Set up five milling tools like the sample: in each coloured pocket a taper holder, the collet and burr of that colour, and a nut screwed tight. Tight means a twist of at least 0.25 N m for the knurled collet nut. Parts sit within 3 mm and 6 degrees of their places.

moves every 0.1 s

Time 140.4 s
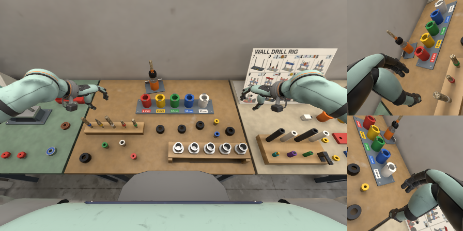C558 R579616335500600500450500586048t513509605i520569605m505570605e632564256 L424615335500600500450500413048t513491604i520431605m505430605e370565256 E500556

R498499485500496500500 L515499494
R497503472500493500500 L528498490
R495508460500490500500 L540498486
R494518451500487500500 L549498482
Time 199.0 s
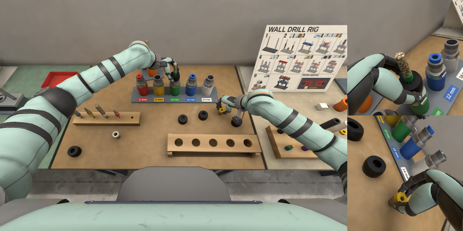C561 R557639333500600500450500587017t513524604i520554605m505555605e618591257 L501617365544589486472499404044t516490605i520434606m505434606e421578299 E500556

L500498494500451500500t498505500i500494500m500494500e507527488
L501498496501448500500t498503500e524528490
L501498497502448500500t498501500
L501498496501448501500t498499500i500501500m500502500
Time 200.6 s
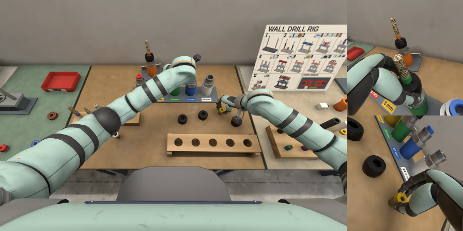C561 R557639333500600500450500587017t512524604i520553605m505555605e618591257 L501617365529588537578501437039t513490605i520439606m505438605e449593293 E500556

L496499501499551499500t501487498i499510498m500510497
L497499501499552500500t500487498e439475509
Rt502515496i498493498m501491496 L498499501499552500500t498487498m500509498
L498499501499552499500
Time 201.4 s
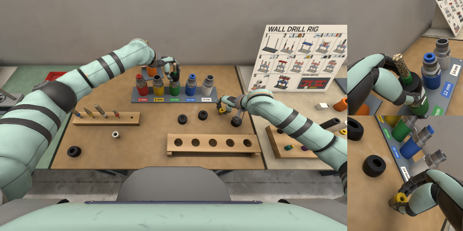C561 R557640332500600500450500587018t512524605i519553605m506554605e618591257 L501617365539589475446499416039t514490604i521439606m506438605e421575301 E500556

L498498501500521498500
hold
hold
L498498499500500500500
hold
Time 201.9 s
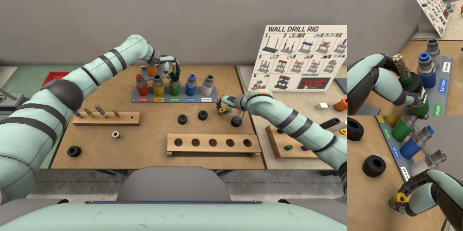C561 R557640332500600500450500587018t512524605i519553605m506554605e618591257 L501617366537588470436501423039t514490604i521440606m506439605e426575302 E500556

Rt502517495i499494498m499492497
hold
hold
L498498499500499500500t499493500i499505499m500505499
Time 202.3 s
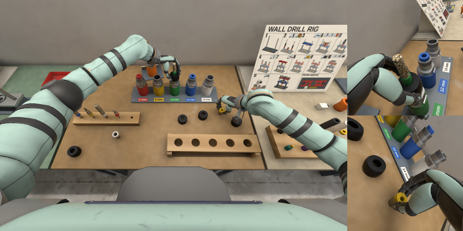C561 R557640333500600500450500587017t513524605i519553605m506555605e618591257 L501617366537588470436501423039t514490604i520440606m506439605e426575302 E500556

L497498499500497501500t500499500i500501500m500501500
L496499499499488501500t500501500i500499500m500499500
L496499498499477500500t500501500i500498500m500498500
L496499496500467500500t500502500i500498500m500498500e481502494
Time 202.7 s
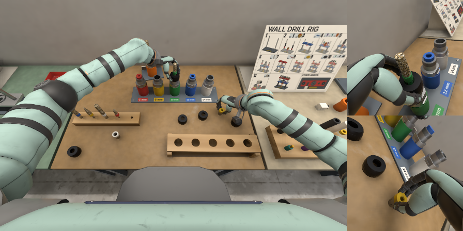C561 R557640332500600500450500587017t513524605i519553605m505555605e618591257 L501617366539588475447500415042t514492604i521438606m506437606e421574301 E500556

L498499495500459500500t500503500i500498500m500498500e491514490
L499499495500453500500t500506500i499491499m500491499e505523490
L500498495500449500500t499503500i499490499m499490499
L501497497501447500500t499500500i499492499m499494499
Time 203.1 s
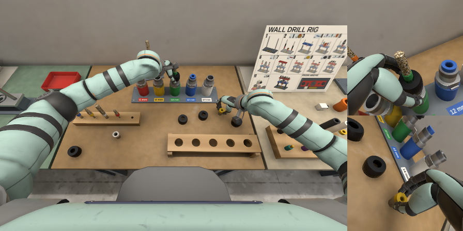C561 R557640333500600500450500587017t513524605i519553605m505555605e618591257 L501618365546588507518498402054t513496605i520429605m506429605e422583298 E500556

L502497498502447501500t499498500i500501500m500502500
L502498497501447501500t500494500i500506500m500505500
L503497497501447501500t500494500m500505500
L503498496501455501500i500505500m500505500
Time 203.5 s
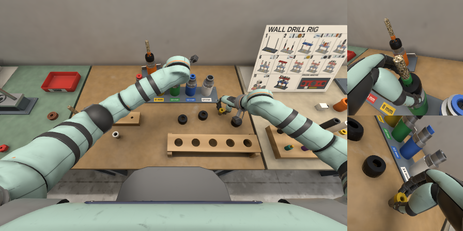C561 R557640333500600500450500587017t513524605i519553605m505555605e618591257 L501617365528588538583498444048t513492605i520431605m505431605e448592294 E500556

L502498496501466502500t500501500i500505500m500505500e558499487
L500499497500480502500t500502500i500505500m500505500e538498490
L499501496i500505500m500505500
L499500497500500501500i500505500m500499500
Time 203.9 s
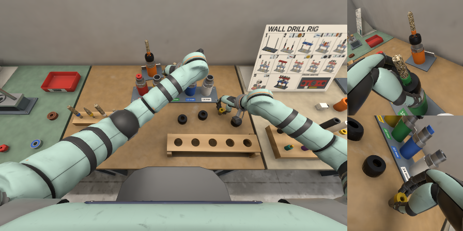C561 R557639333500600500450500587017t513524605i519553605m505555605e617591257 L501617365513588545596500473044t513492605i520436605m506435605e463592290 E500556

L499499498500502500500t500496500i500501500m500502499
L499499499500509500500t500491500i499502500m500503499e483499507
L498498500500519500500t501486498i499504499m500506498
L497498501500532500500t501487499i499506499m500507499
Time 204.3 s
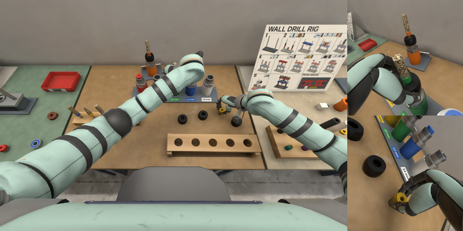C561 R557639333500600500450500587017t513524605i519553605m505555605e617591257 L501617365519588543591500458039t513488605i520437605m506436605e456593292 E500556

L496499501500544500500t500487498i499508499m500509499e435493513
L495499501499550499500e430482513
L496499501499552499500t499487498e438476510
L497499502499553500500t498486498e450473507
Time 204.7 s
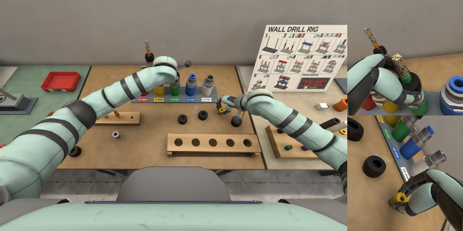C561 R557639333500600500450500587017t513524605i519553605m505555605e618591257 L501617365542589519541500409038t515488605i520439605m506437605e429587297 E500556

L498499502499553500500
L498499502499550499500
L497499503499548498500t496487498m499508498
L497498504500542498500
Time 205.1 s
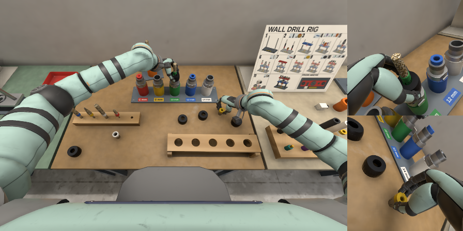C561 R557640333500600500450500587017t513524605i519553605m505555605e618591257 L501617365543589483465499406038t515487605i520438605m506436606e420576301 E500556

L498498503501533498500
L498498502500521499500t498493499i500504499m500504499
Lt500499500i500499500m501500500
L497498500500495500500t500501500m501499500
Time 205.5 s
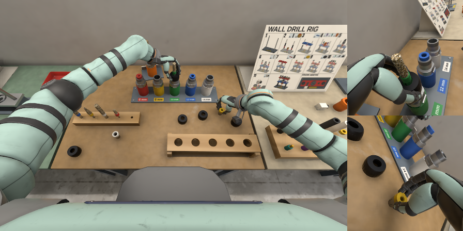C561 R557640333500600500450500587017t513524605i519553605m505555605e617591257 L501617366536588470437500422039t516488605i520438605m506437605e426575303 E500556

L496498499500483500500t499501500i500498500m500498500
L496499498500471500500t499501500i500498500m500497500
L498499495500462500500t500502500i500498500m500497500e485508492
L500498494500457500500t499506500i500492500m500493500e498522489
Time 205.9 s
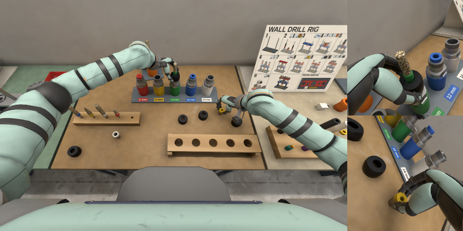C561 R557639332500600500450500587017t513524605i519553605m505555605e618591257 L501618365544589486472499404044t515490605i520434606m506434606e419576300 E500556

L501497495501452500500t499504500
L501498496501448500500t498502500
L501498497501447500500
L502498497501447501500t499496500i500504500m499505500
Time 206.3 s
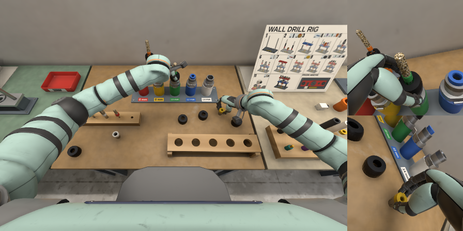C561 R557639333500600500450500587017t513524605i519553605m505555605e618591257 L501617365544588517537499407054t514494605i520428606m506428606e429587297 E500556

L502498497500447501500t499495500
L503499496500451501500i500504500m500505500e572508490
L503499496500461502500t500501500i500505500m500505500e562499489
L501499496500473502500i500505500m500506500e550499487
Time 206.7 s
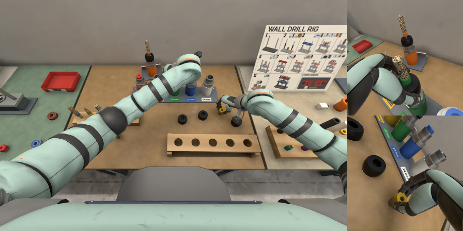C561 R557639333500600500450500587017t513524605i519553605m505555605e617591257 L501616365518588544593499463045t512491605i520432606m505434606e457592292 E500556

L500501496i500505500m500506500
Li500506500m500500499
L499500498499501501500i500506500
L499499498500505500500i500503500e491499504
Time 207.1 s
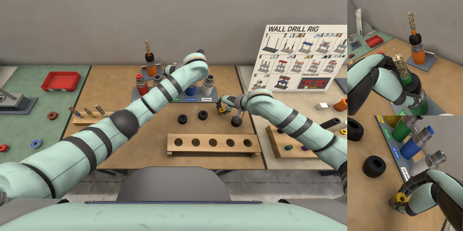C561 R557639333500600500450500587017t513524605i519553605m505555605e618591257 L501617365513588545596500472043t513493605i521438606m505435605e463592290 E500556

L499499499500514500500t500496500m500504500e474501507
L498499500499526500500t500491499i499504498m500506499
L497499501499539500500t501486498i499507498m500508498
L496499501500548499500i499507498m500507498e432488513
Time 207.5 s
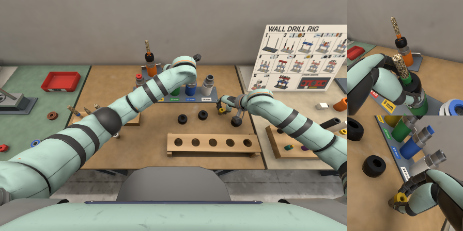C561 R557639333500600500450500587017t513524605i519553605m505555605e618591257 L501617365528588537579501438040t513490604i520439605m505437605e446593294 E500556

L496499501500551499500t500486499i499508499m500508499e433478512
L497499501499552500500e444473509
L498499502498552500500
L498499502499552499500t498488498i499510498m499509498
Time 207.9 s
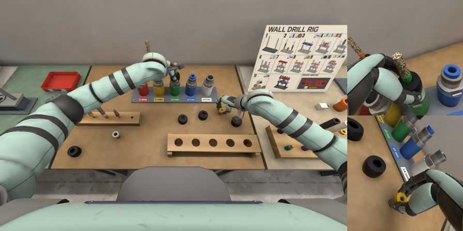C561 R557640333500600500450500587017t513524605i519553605m505555605e618591257 L501617365545589505512500401039t515489605i521438605m506437605e422582298 E500556

L498499502499549498500
L498498503500545499500
L499497503500537499500
L499497501500528498500
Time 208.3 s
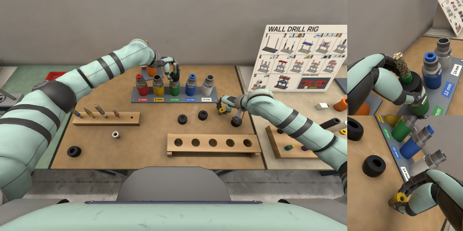C561 R557640332500600500450500587017t513524605i519553605m505555605e618591257 L501617365539589475447499415038t514489604i521439605m505438605e422575302 E500556

L498497500500516498500
hold
hold
L498498499t497487499i498509499m501508498
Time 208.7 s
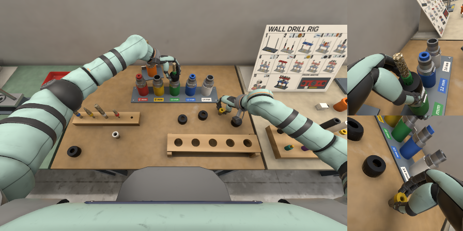C561 R557639332500600500450500587017t513524605i519553605m505555605e618591257 L501617365536588470436500423038t514489604i521439605m505438605e426575302 E500556

hold
L499498499500500500500
hold
hold
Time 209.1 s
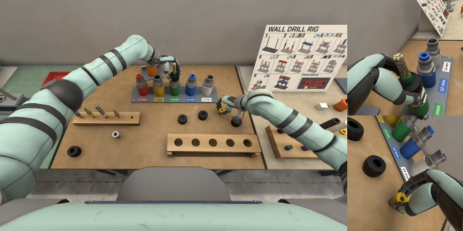C561 R557640332500600500450500587017t513524605i519553605m505555605e618591257 L501617366536588470436500423039t513490605i521439606m506438606e426575302 E500556

hold
L498498499500499500500t499489499i499507499m500507498
L497498499500497500500t499495499i499503499m500503499
L497498499500488501500t500501500i500499500m500499500
L497499498500477501500i500499500m500499500
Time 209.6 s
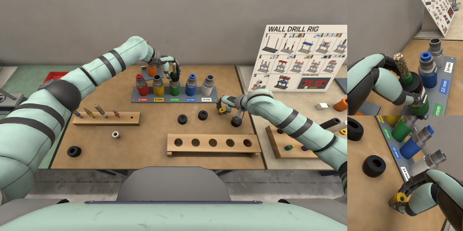C561 R557640332500600500450500587017t513524605i519553605m505555605e618591257 L501617366538589473443500418040t513490605i521438606m506437606e423575302 E500556

L497499496499467500500t500502500i500499500m500498500e481501494
L498499494499459500500t500502500i500498500m500498500e491515490
L499499495500453500500t500505500i499496500m500496500
L500498496501449500500t500505500i499491499m500492499
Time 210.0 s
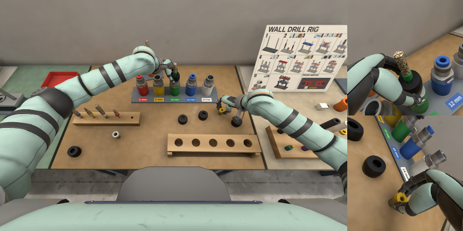C561 R557639332500600500450500587017t513524605i519553605m505555605e618591257 L501618365546589498499498400046t513493605i521434606m506434606e419580298 E500556

L501497497502448500500t500502500i499491499
L502497497502447501500t500498500i499502500m499502500
L502498497501447501500t500495500i500504500
L502498497500447501500t500495500m500505500
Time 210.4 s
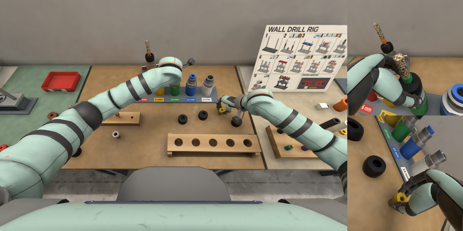C561 R557640333500600500450500587017t513524605i519553605m505555605e618591257 L501617365535588533570499429050t513494605i520431606m505431606e439591295 E500556

L502499496500455501500t500495500i500504500m500505500
L503499496500466502500t500501500i500505500m500506500e558499487
L501499496500481502500t500502500i500505500e538498490
Li500506500m500501500
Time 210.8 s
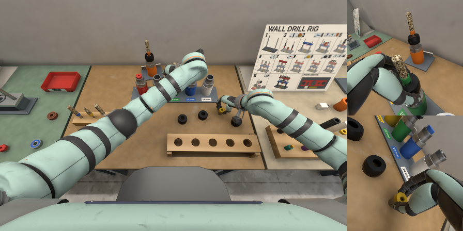C561 R557639333500600500450500587017t513524605i519553605m505555605e617591257 L501617365514588545596499472044t513492605i520436606m505436606e462592290 E500556

L499500497500500501500i500506500
L499500497500502501500t500497500i500502500m500503499
L499499498500510500500t501491499i499504499m500506498e483500506
L499499500499520500500t501486499i499506499m500508498
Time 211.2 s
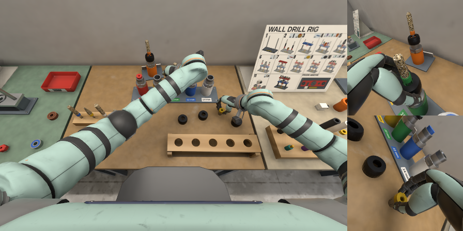C561 R557640333500600500450500587017t513524605i519553605m505555605e618591257 L501617365516588545594500466040t513490605i520438606m505437605e460593291 E500556

L497499501499532500500t501487499i499507498e451499512
L497499501500543499500t500486498i499509498m500510498
L496499501499550500500
L497499502499552500500e438476510
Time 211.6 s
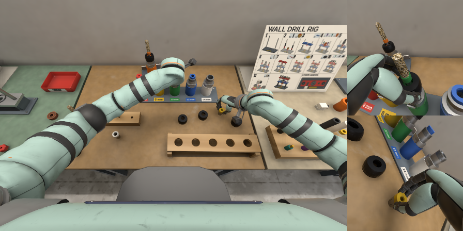C561 R557639333500600500450500587017t513524605i519553605m505555605e618591257 L501617365538589527558501419038t514489605i520439605m505438605e435590295 E500556

L498499502499552499500t498486498
L498499501499552499500
L498499501499551499500
L498499502499548499500
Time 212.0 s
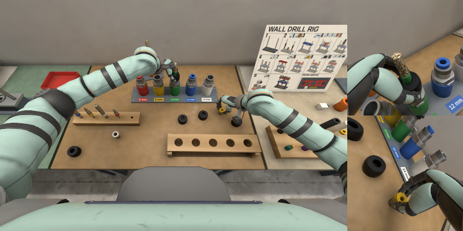C561 R557639332500600500450500587017t513524605i519553605m505555605e618591257 L501617365545589491483499401037t514488604i520438605m506437605e419578299 E500556

L498498503500541499500
L498498502500533499500
Rt500516495 L498498501500522498500t498493499i499504499m500505499
Lt500499500i500499500m500499500
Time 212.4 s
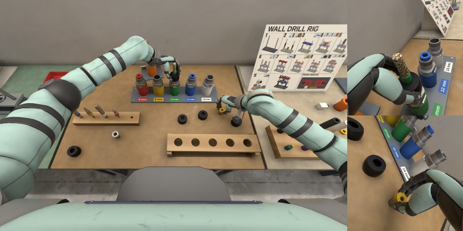C561 R557639332500600500450500587017t513524605i519553605m505555605e617591257 L501617365537589472440500420038t514488605i520439605m506438605e425575302 E500556

L497498500500494500500t500501500
L496498499500482501500i500498500m500498500
L496499497500472501500t499501500i500498500m500498500
L498500495499463500500t500502500i500498500m500497500e486508492
